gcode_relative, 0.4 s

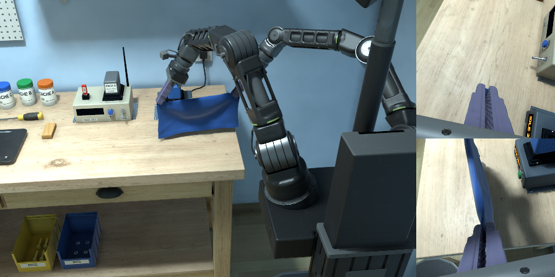R 520 257 177, -6 58 -81, 100 9 0, 5. L 494 544 177, -5 53 -85, 100 8 0, 5. Camera -946 477 994, 82 -6 -57, -8 -100 -1

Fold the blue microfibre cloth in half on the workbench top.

T1 G91 G1 X-68.7 Y-0.1 Z-45.1 A0.0 B0.0 C0.0 S4.4
T2 G91 G1 X-68.1 Y-0.2 Z-45.2 A0.0 B0.0 C0.2 S6.5
